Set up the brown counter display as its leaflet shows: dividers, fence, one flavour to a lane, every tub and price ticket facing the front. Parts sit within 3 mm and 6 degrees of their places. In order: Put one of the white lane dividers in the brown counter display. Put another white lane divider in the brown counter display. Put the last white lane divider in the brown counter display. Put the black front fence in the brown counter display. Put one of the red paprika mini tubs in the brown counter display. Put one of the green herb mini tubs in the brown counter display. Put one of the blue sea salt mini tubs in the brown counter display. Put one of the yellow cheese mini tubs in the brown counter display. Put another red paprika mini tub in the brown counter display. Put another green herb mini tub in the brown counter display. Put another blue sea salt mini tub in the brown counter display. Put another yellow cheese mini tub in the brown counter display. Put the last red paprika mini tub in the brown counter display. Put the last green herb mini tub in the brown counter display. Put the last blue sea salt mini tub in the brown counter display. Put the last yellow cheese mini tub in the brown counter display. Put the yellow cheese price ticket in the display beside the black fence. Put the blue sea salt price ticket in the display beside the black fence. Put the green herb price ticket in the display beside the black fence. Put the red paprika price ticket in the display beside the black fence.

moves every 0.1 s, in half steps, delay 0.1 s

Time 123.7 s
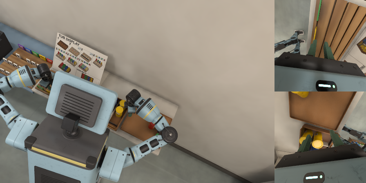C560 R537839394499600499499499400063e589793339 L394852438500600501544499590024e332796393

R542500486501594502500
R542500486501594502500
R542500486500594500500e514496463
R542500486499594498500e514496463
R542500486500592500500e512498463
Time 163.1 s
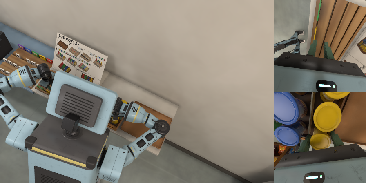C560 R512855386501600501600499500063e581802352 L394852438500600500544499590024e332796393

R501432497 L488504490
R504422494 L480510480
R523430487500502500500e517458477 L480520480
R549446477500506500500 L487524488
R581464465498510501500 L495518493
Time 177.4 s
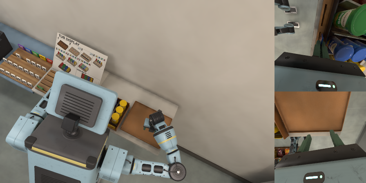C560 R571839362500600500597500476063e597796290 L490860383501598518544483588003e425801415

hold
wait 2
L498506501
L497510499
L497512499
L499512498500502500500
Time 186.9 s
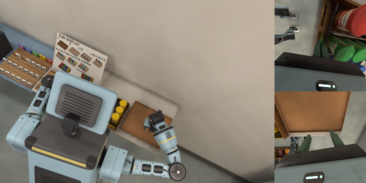C560 R571839362500600500597500476063e597796290 L472860391501598518544483588003e405808420

hold
hold
L496506500
L496512500
L496514500
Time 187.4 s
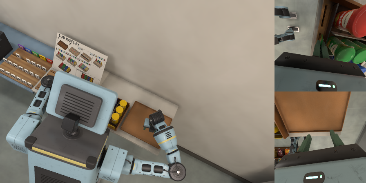C560 R571839362500600500597500476063e597796290 L472861392501598518544484588003e405808420

L498512501
L499508496500502500500
L500504494500504500500
L502504495498502501500
L507502495494500502500
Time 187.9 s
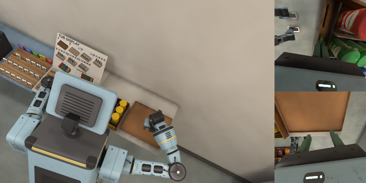C560 R571839362500600500597500476063e597796290 L471863391501598518546483587003e404810419

L506502498487498501500
L503504501480498499500
L501508504478498498500
L501510504479500501500
L501510504486500503500
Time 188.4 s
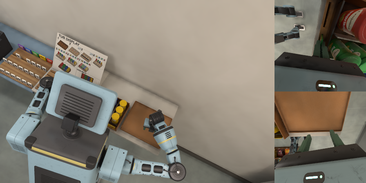C560 R571839362500600500597500476063e597796290 L472865391500600502544498590003e401813419

L501508504
L499506503
L499504503
L501504502500500500500
L501502502
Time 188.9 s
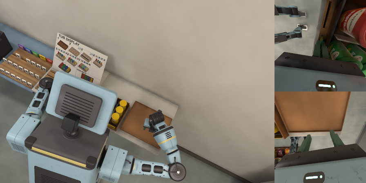C560 R571839362500600500597500476063e597796290 L472866392499600499544501590003e401814419

hold
hold
L501500502500500500515
L501500502500500500507
hold
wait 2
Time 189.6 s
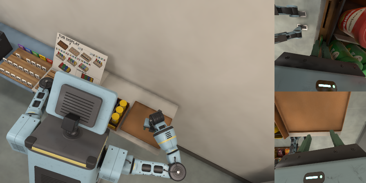C560 R571839362500600500597500476063e597796290 L472866392499600499544501590010e401814419

hold
L500488500
L500464500
L500436500
L500412500
L491410505
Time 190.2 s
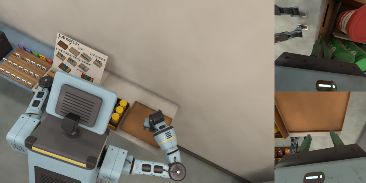C560 R571839362500600500597500476063e597796290 L472856392499600499544501590010e401807420

L475426514
L445450529e438448504
L413474548e393452500
L392486558500500500514e374478490
L384496561e366498478
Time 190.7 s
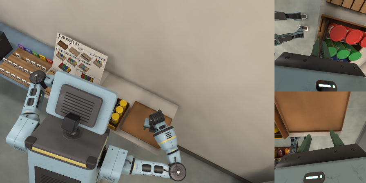C560 R571839362500600500597500476063e597796290 L461842398500600500544500590010e388797421

L380500563
L384502561
L383510564
L385518563
L393532556
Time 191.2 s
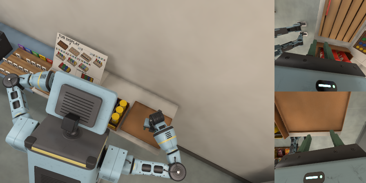C560 R571839362500600500597500476063e597796290 L429842414500600500544500590024e354798410

L409548547502500499500
L434556536
L465552520e477508479
L488538507
L499518503
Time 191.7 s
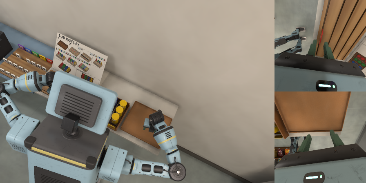C560 R571839362500600500597500476063e597796290 L408854425500600500545500590024e337802398

hold
L500500500
hold
hold
L499510503
L497524503
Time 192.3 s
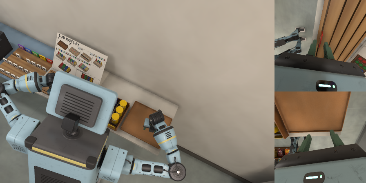C560 R571839362500600500597500476063e597796290 L408857425500600500544500590024e336803398

L499540503
L500548500
L500536500
L500516500500500500476
hold
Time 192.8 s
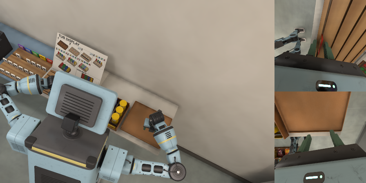C560 R571839362500600500597500476063e597796290 L407866426500600500544500590024e336806397

L500502500
hold
L500498500
L500478500
L502452499
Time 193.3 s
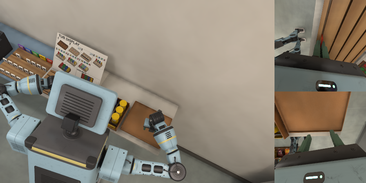C560 R571839362500600500597500476063e597796290 L408864426500600500544500590003e336806397

L512428493
L528418485503500501500
L555426471506500500500e538472533
L578444458508500499500e556476545
L597464446511500500500e580484557
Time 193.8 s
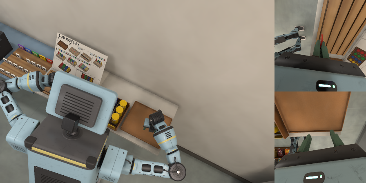C560 R571839362500600500597500476063e597796290 L418846420501600504544496590003e343799404

L608482440511500500500e601492562
L613496438513500499500e617494560
L609508437513502499500
L600520443510502498500
L583530454507500497500
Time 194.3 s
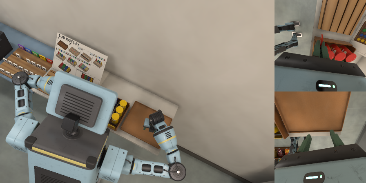C560 R571839362500600500597500476063e597796290 L444845406500599515545487588003e368798417

L553548469506500498500
L526558484
L509556495
L502548499
L500530500
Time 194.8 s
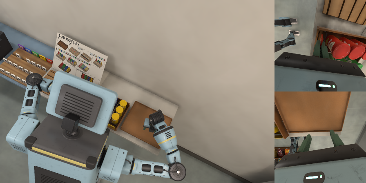C560 R571839362500600500597500476063e597796290 L455859400501598518545484588003e384807420

hold
hold
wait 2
L496506500
L493512498
L496514500
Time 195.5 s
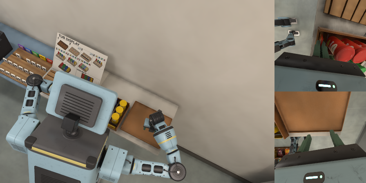C560 R571839362500600500597500476063e597796290 L454861400501598518545484588003e383808420

L497512499
L499508496
L498504494500502500500
L502506493498502501500
L507504495494500502500
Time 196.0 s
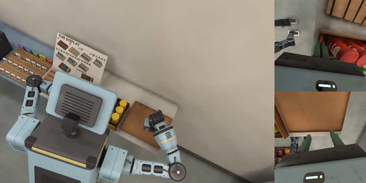C560 R571839362500600500597500476063e597796290 L453863399501598518545483588003e382810419

L506504498485498501500e496500500
L501506502480498499500
L501508504478500500500
L500510504479500501500
L500508504486500503500
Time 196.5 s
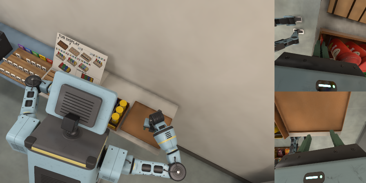C560 R571839362500600500597500476063e597796290 L454864399501600505544495589003e381810419

L499506503
L498506501
hold
L500504500
hold
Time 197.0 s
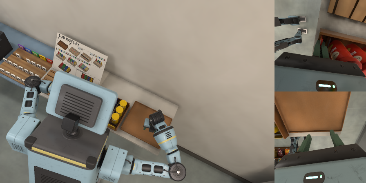C560 R571839362500600500597500476063e597796290 L454866400500600499544501590003e380812418

hold
L500504500500500500515
L500504500500500500507
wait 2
L498490501
L498470501
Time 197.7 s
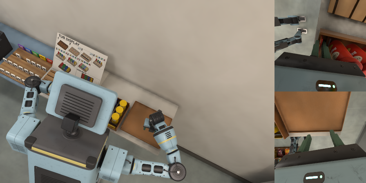C560 R571839362500600500597500476063e597796290 L454866400500600499544501590010e380811418

L501440502
L503408501
L499398503
L493410505e497444503
L479428517499498503540
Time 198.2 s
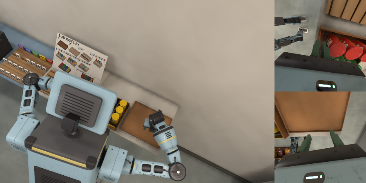C560 R571839362500600500597500476063e597796290 L454846400500600499545501590010e380800420

L458446535499500503540
L435462555500500500540
L417480568502500499533
L408494573
L405504577500500500500
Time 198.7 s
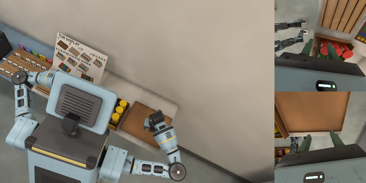C560 R571839362500600500597500476063e597796290 L441835411500600500544500590055e366796416

L412516572
L423528563e440508465
L444536545
L469538525
L486532509
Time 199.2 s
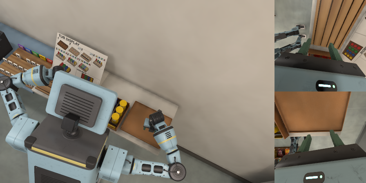C560 R571839362500600500597500476063e597796290 L419840428500600499544500590060e347798407

L497516503
hold
hold
hold
hold
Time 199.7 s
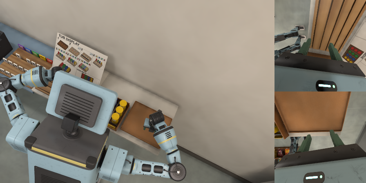C560 R571839362500600500597500476063e597796290 L417844429500600500544500590060e346800406

hold
hold
hold
hold
hold
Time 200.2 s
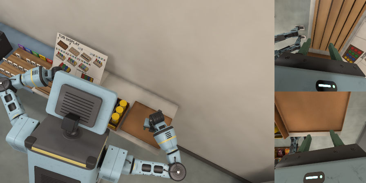C560 R571839362500600500597500476063e597796290 L417844429500600500544500590060e346800406

done
